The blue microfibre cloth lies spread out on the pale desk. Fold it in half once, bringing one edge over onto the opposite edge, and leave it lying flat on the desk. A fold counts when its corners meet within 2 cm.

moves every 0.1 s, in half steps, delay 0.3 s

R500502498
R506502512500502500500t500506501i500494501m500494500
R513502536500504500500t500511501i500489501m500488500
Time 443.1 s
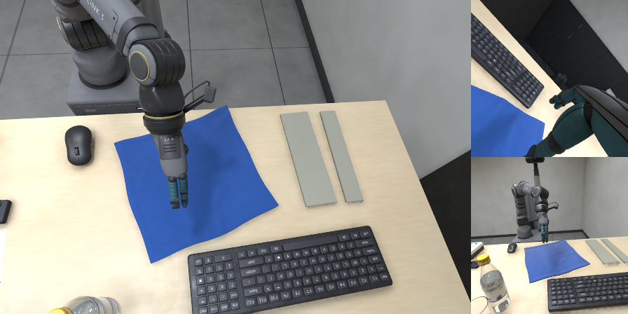C563 R483630302500600500511500401081t513490603i518589604m503590605e426577385

R524506569500508500500t500511501i500488501m500488500
R531508593500510500500t500512500i500489500m500488500
R538514611500512500500t500511500i500489500m500488500
R542520622502512500500t500511500i500490500m500490500
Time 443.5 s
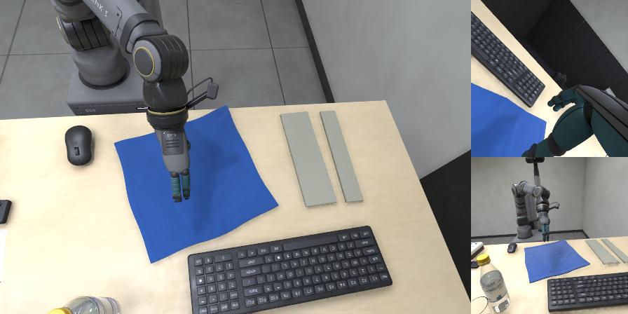C563 R485630306500600500510500400070t513498605i518580606m503581605e426576386

R544528626502512500500t500510500i500495500m500496500
R544534628502514500500t500501500i500499500m500498500
R544540626500514500500t500503499i500496499m500497499
R542546626502514500500t501515497i500488498m500493499
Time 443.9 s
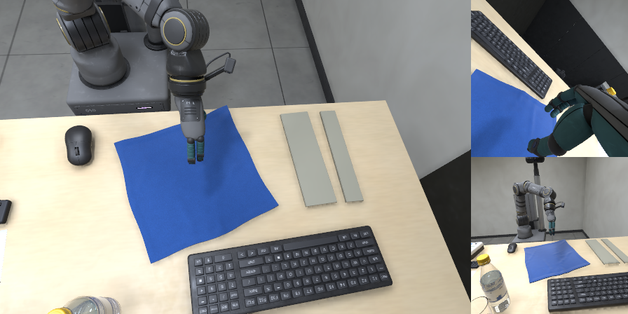C563 R491632324500600499503499400044t513511605i518567606m503568605e425574394

R542552622502514500500t500500499i500499500m500499500
R540558619502514500500t500496501i500504501
R538562611500512500500i500506501
R535562599500512500500
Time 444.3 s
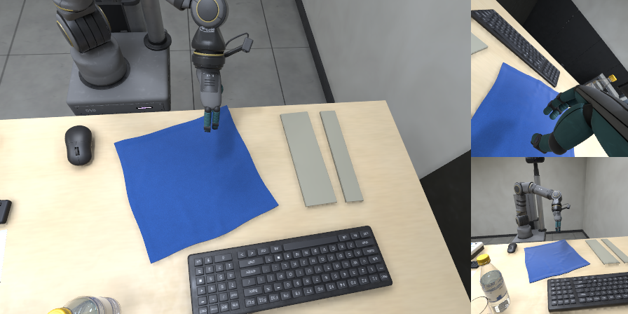C563 R498639345500600500495500400029t513520603i518559604m503563605e425573398

R527560583502510500500t500499500
R522554565502508500500
R515540543502506500500
R507522522
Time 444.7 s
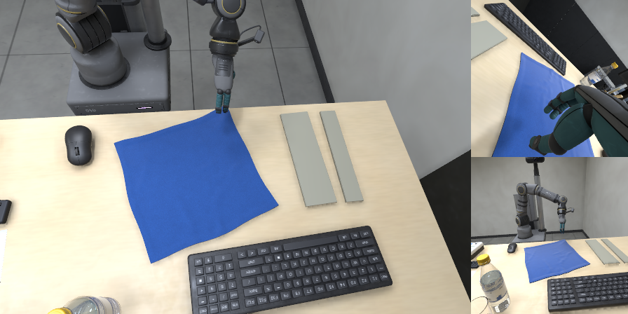C563 R505648364500600499488499401040t513513605i518565606m503565605e431575398

hold
hold
hold
hold
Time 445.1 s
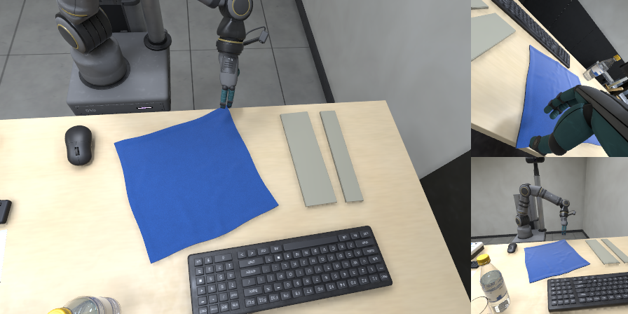C563 R507655371500600500485500401040t513513605i518565606m503565605e436577396

hold
hold
R498502496
hold
hold
R498502496
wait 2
R498504498
R496522500
R492544502
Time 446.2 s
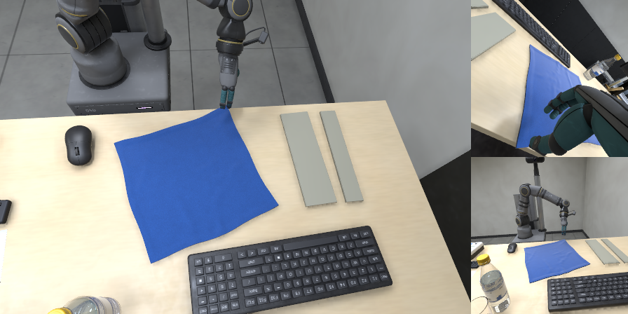C563 R507655371500600500485500401040t513513605i518565606m503565605e436577396

R492558502
R492562500
R494552500
R496542500
R498530498
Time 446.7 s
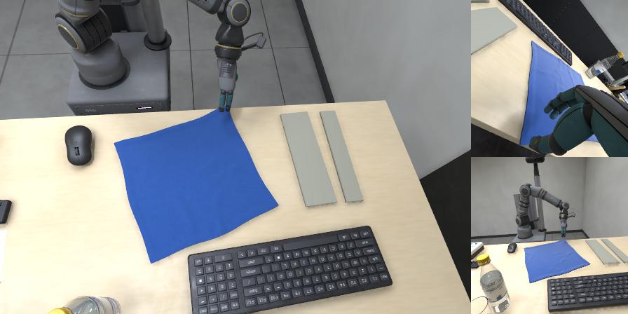C563 R506660371500600500484500401040t513513605i518565606m503565605e438578395

R500522498
R500516498
R498512498
R498508498
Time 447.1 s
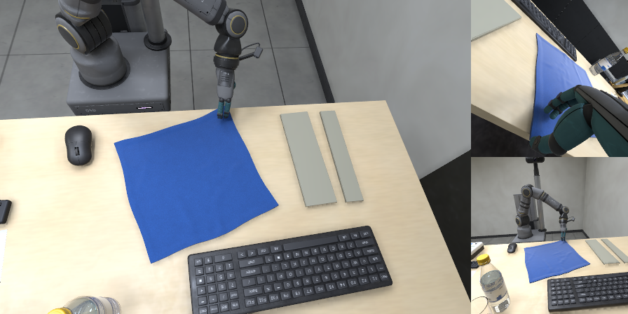C563 R505668371500600500485500401040t513513605i518565606m503565605e440579394

hold
hold
R498504496t500505500i500495500m500496500
R498502494
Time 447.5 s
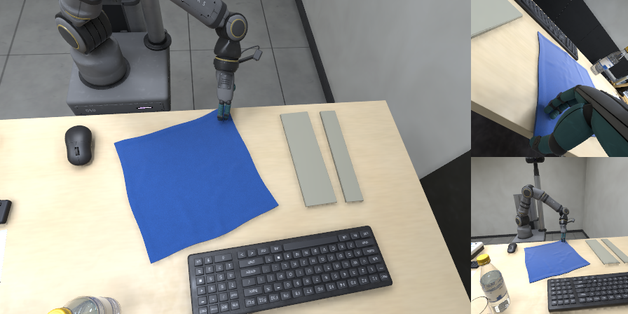C563 R506669371500600500485500401040t513513605i518565605m503565605e441580393

R498502492t500505500i500495500m500496500
R498502492t500505500i500494500m500496501
R498502492t500504500i500494500m500496501
R498502492t500504500i500494500m500495500
R498504492t500505500i500493500m500494500
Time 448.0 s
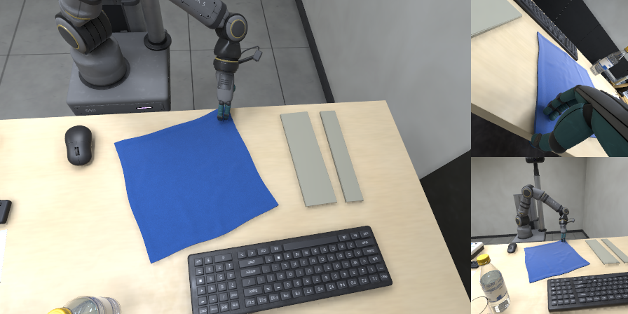C563 R505669371500600500485500401032t513517605i518562606m503562605e441580393

R498504492i500493500m500494500
R498504492t500504500i500493500m500495500
R498504492t500505500i500492499m500495500
R498504492t500505500i500492499m500495500
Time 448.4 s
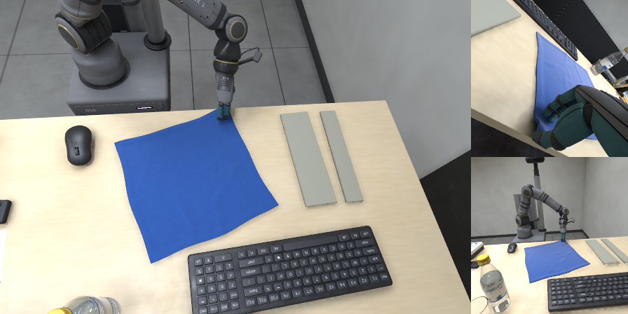C563 R505669370500600500484500401021t513522605i518556606m503556605e441580393

R498504492t500505500i500492499m500495500
R498504492t500505500m500495500
R498504492t500506500i500493499m500495500
Rt500507499i500494498m500495500
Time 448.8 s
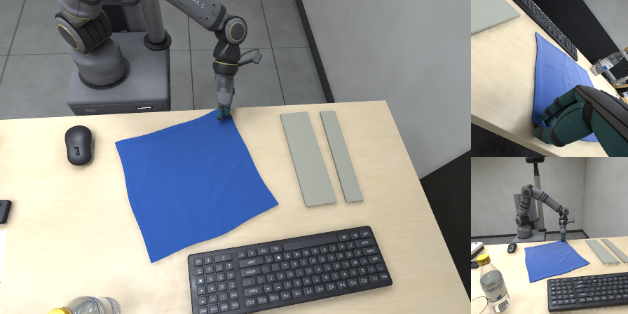C563 R505669368500600500485500401009t513527605i518548606m503550605e441580393

R498502494t500505499i500494498m500494500
R498492492t500504499i500499500m500494500
R500478490t500508498i499498499m500498499
R502456486500492500500t501514496i499494498m500497498
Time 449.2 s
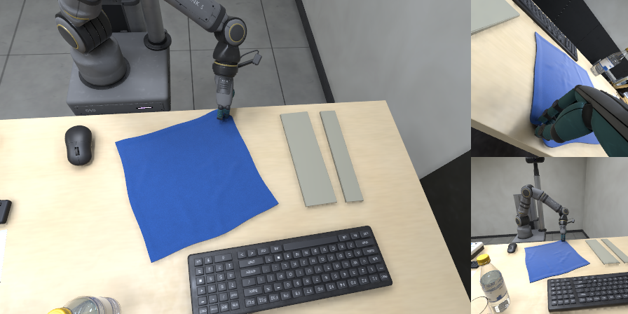C563 R505669367500600500485500401003t513528606i518543606m503545606e441579392

R507436478500484500500t502519494i499490496m501496496
R513418462500472500500t502520493i498488495m501494496
R518410447500466500500
R525408427500458500500m500494497
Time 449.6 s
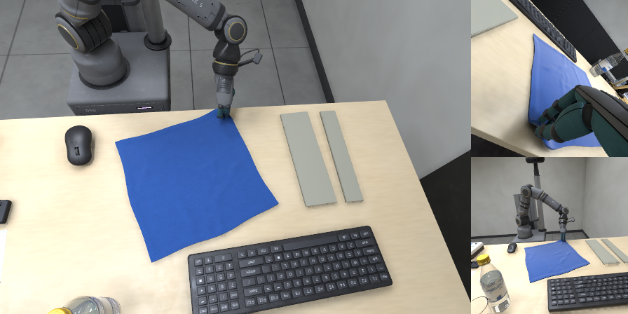C563 R505666366500600500485500401002t512529606i518544606m503543606e439579393

R531414409500456500500
R538428393500454500500
R542446383500454500500
R542468375500454498500
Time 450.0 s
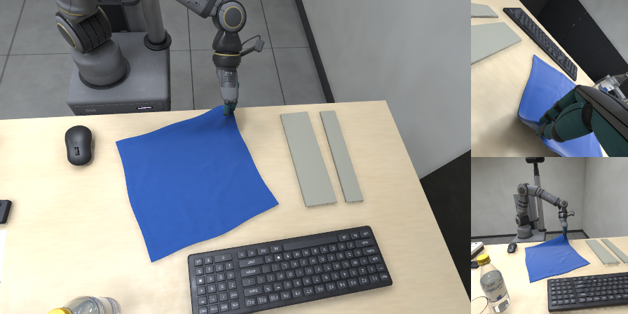C563 R508652359500600500503500400001t511530605i515544606m504543606e433576395

R545486371498454498500
R545508369498452498500
R542528373498454498500
R538548385500456498500
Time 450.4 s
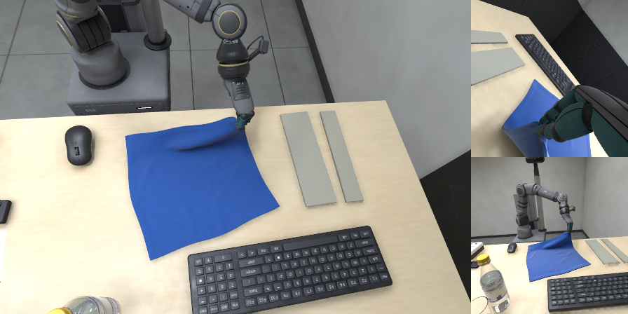C563 R515642341499600501529501404001t512530605i515544606m503543606e433577390

R531562403500464498500e519558421
R525566427500474498500
R518562449
R511544470
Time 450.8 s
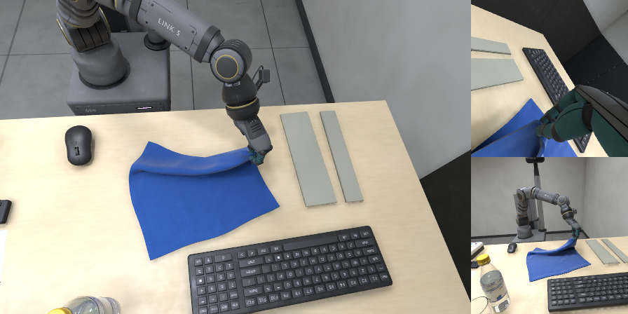C563 R522644321499600500553501415001t512530605i515544606m503542606e437585376

hold
hold
R500504496
hold
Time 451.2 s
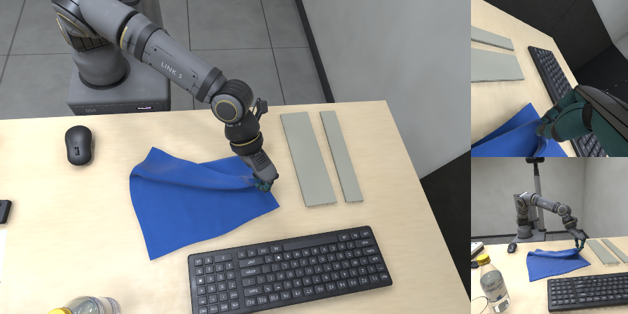C563 R525654311500600500562500421001t512530605i515544606m503542605e440593367

hold
hold
R514510492500492500500
R526522489500484500500
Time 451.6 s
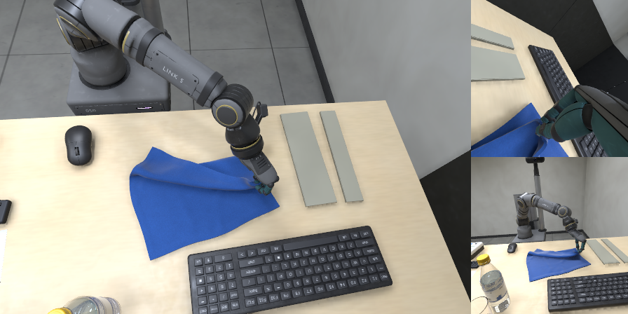C563 R525655310500600500562500421001t512530605i515544606m503542605e441593367

R537538485500476500500
R532550487500472500500
R524550491500474500500
R512544492500480498500
R506528496500488498500
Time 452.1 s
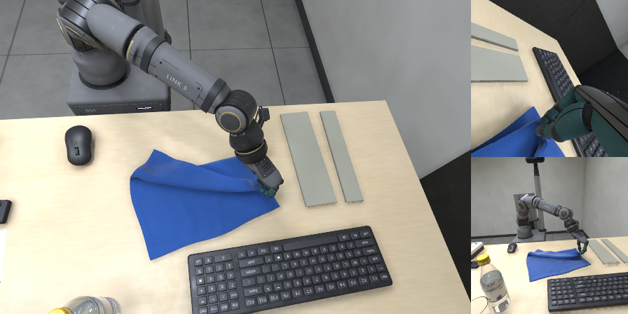C563 R529658309500600500567500426000t513530606i515544606m503542605e442597364

hold
hold
hold
hold
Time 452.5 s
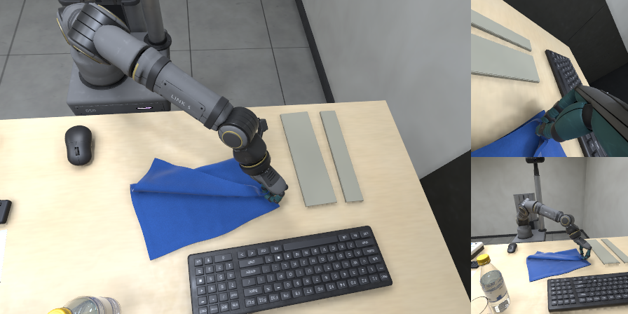C563 R532665308500600500576500435000t513530606i515544606m503542605e444603360

R500502494t501516494i502490496m500498498
R502502494t500503498i503502500m500508500
R504502492t500488499i502516501m500515500
R506502494t499482499i501518500m500518500
R506502492t500482499i500518498m500515500
R506502494t500490500i500509498m500510500
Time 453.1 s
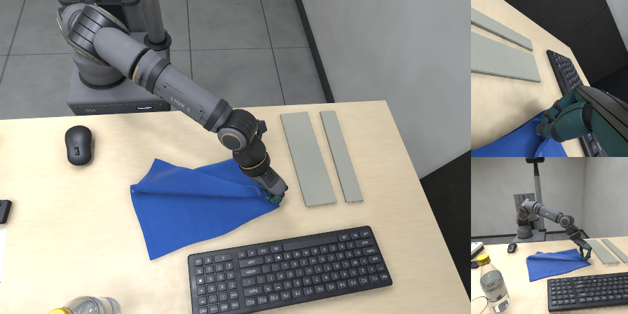C563 R532666308500600500576500436002t513531605i517546606m503544605e444603360

R506500492t500497500i500504499
R506498492
R502484494
R496468496
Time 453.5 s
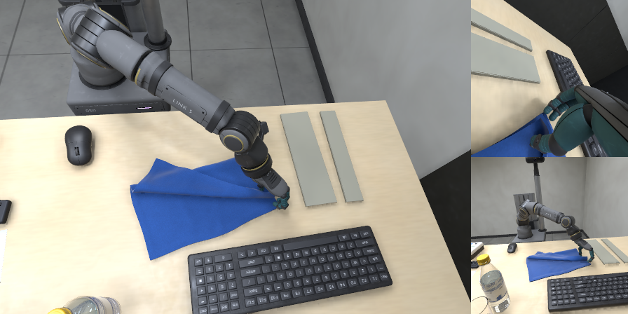C563 R533666307500600500576500436038t513513604i518565605m503563605e445605360

R480450501
R460438507
R429438516500508500500
R401446523498516500500
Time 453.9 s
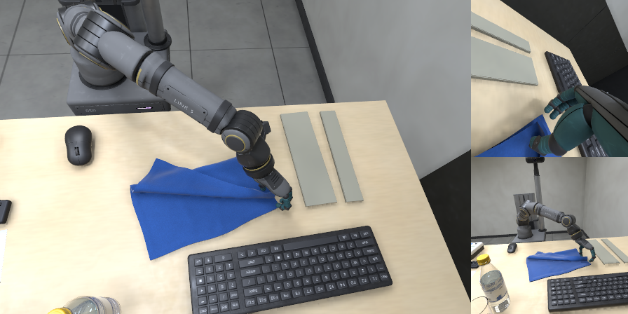C563 R534663307500600500576500436040t513513604i518566605m503565605e445605360

R381462530498524498500
R369476533498528498500
R365490535498530498500
R363498537498530500500
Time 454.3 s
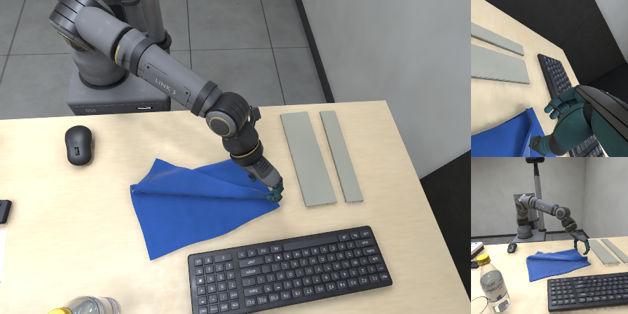C563 R524653309501600499574499433040t513513604i518566605m503565605e437594364

R363506537498530500500
R363510537500530500500
R365514537500530500500
R367518535498530500500
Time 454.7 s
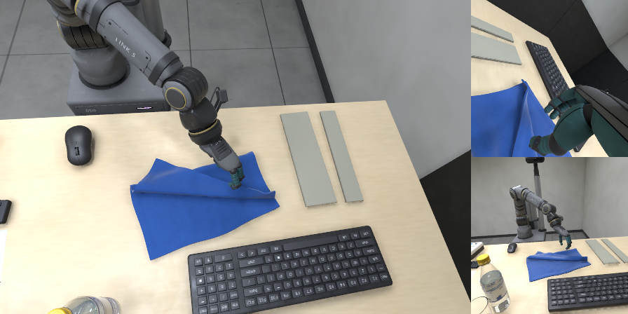C563 R503650315502600497563496422040t513513604i518566605m503565605e424579379

R377522534498528500500
R387522530498524498500
R407520525500520498500
R425518517500516500500
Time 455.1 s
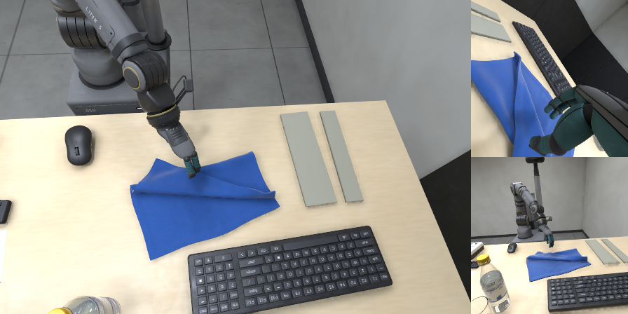C563 R481652322502600495549495413040t513513604i518566605m503565605e419573398

R454512510500510500500
hold
hold
hold
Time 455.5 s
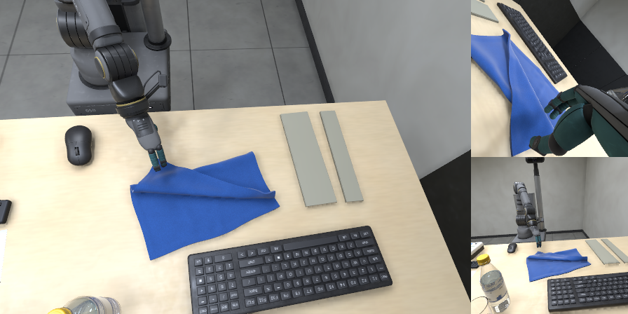C563 R464655327503600494538493408040t513513604i518566605m503565605e418572411

hold
hold
hold
R502504498
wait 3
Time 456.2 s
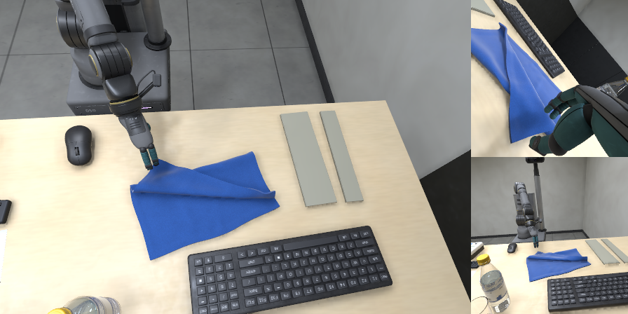C563 R461655327503600494536493407040t513513604i518566605m503565605e417572413

R504522496
R506542494
R508558494500498500500
R506560496
R506550496
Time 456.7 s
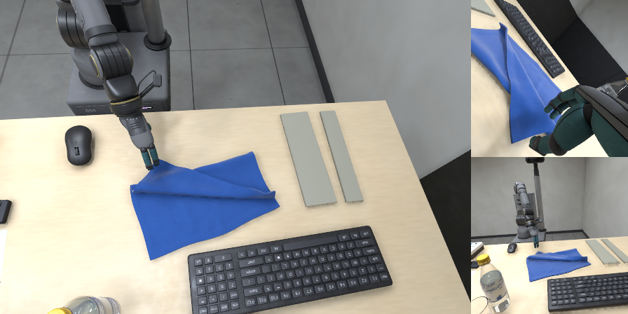C563 R462656328503600494536493407040t513513604i518566605m503565605e418572413

R504542498500498500500
R504532498
R502526498
R502520496
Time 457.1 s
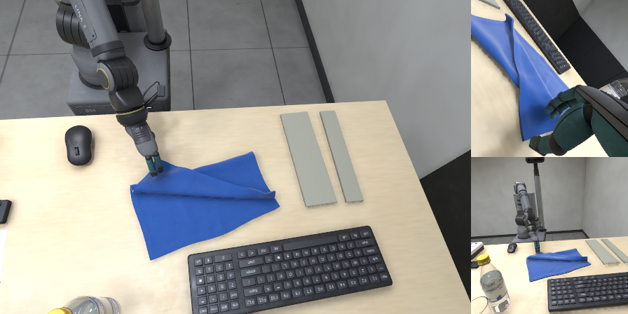C563 R462665327502600493536493407040t513513604i518566605m503565605e420572407

R502518494
hold
hold
hold
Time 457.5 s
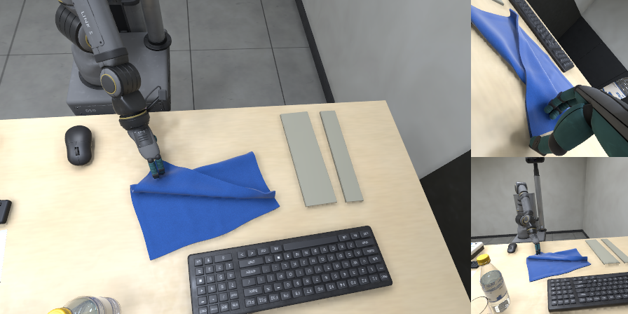C563 R463668328502600493537493407040t513513604i518566605m503565605e423573405

hold
hold
hold
R502506492t500505500i500495500m500495500
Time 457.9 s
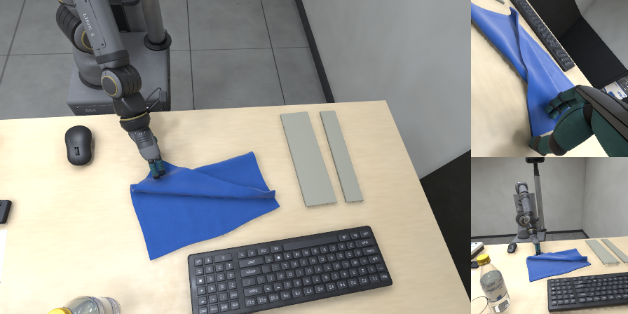C563 R463669327502600493537493407040t513513604i518566605m503565605e424573405

R504506490
R504506488t500505500m500495500
R504506488t500504500i500496500m500495500
R504506488t500504500i500496500m500495500
R504506488t500504500i500496500m500495500
R504506486t500504500i500496500m500495500
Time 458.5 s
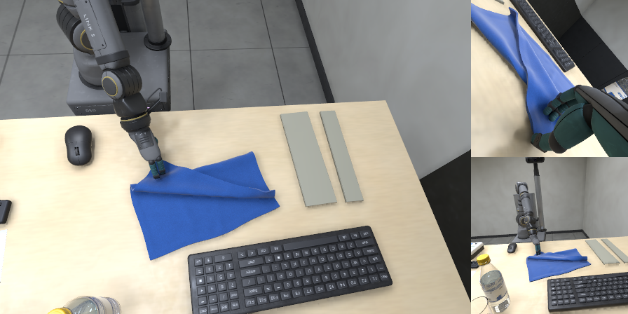C563 R463669327502600493537493407030t513518604i518561605m503560605e424573405

R504506486t500504500i500496500m500495500
R504506486t500504500i500496500m500495500
R504506486t500504500i500496500m500494500
R504506486t500504500i500496500m500494500
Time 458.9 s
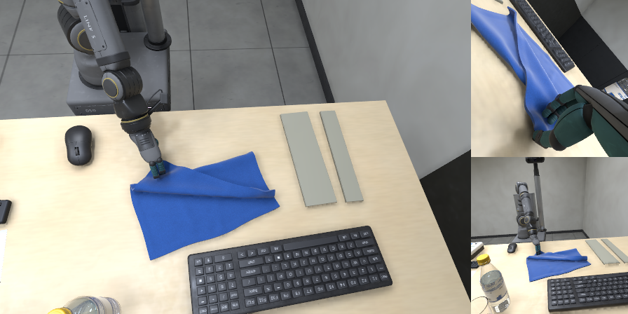C563 R464669326502600493537493407020t513522605i518556605m503554605e425573404

R504506486t499505500i500496500m500494500
R502506486t499505500i500496500m500494499
R502506486t500505500i500496500m500494499
R502508486t500506499i500496500m500494499
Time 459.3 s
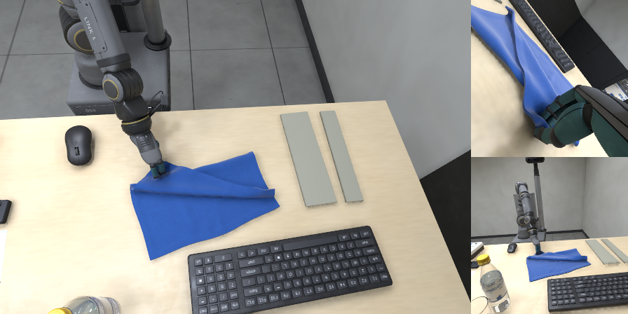C563 R464669325502600493537493407010t513527605i518551605m503548606e425573403

R504506486t500506499i500495500m500494499
R504494486t500503499i500495500m500494499
R504482486500502500500i500494499m501498499
R507464480502508500500i500493498
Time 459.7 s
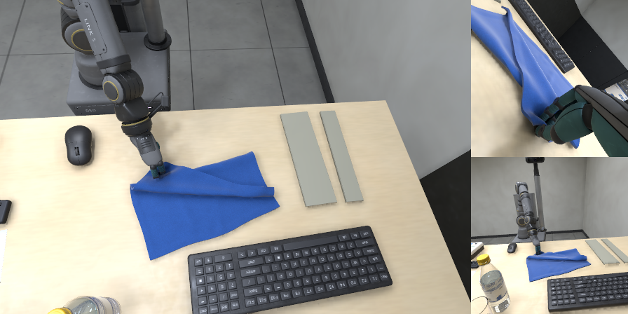C563 R464669324502600493537493407004t512529605i518547606m503543606e425573402

R509450472504514500500m501498499
R511440460504518500500t501510497m500495498
R514436452504520500500t501516495i498493497m500493497
R514434440504524500500t502519494i498491496m501492496
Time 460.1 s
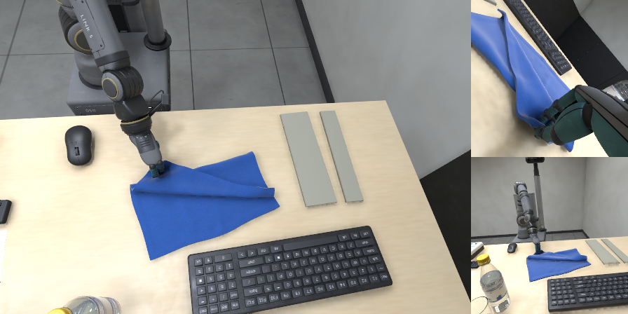C563 R465665323502600494535493407004t512527605i518543606m504543606e423573402

R513438420504528500500
R512448400504530500500
R510468384504532502500
R506490378504532502500
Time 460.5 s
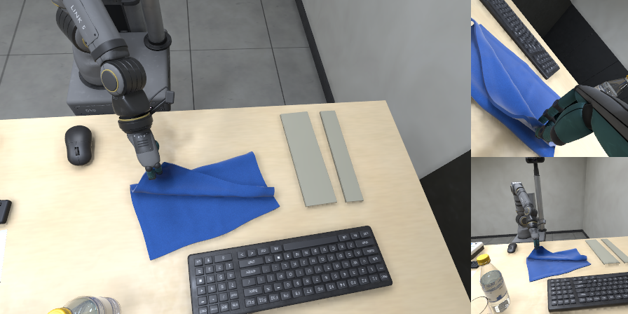C563 R467653316502600496524496403002t512527605i517543605m504542606e417572399

R500516384504532502500
R496536398504528500500
R495548424502520500500
R494548448500512500500
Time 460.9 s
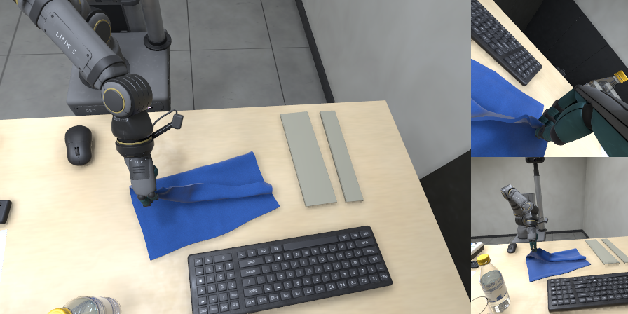C563 R468648297500600499506499400002t512528605i517543605m505542606e409579378

R495534470
hold
R500506494
hold
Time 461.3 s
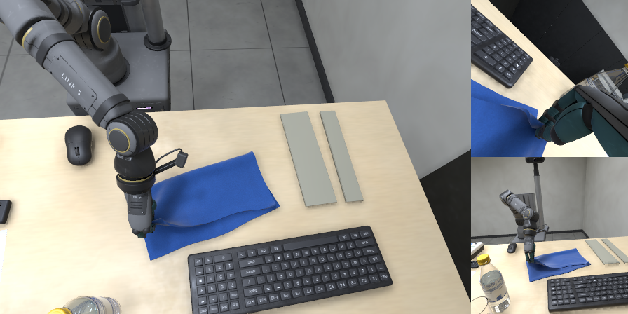C563 R467655285500600501494501400002t511528605i517543605m505542606e412587365

hold
hold
hold
R501510484
R503522472
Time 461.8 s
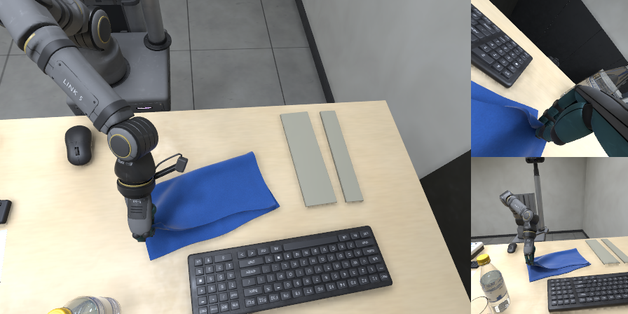C563 R466656285500600500494500400002t511528605i517543605m505542606e413588363

R505536466e503524474
R505544468
R503544478
R500538486
R500526492
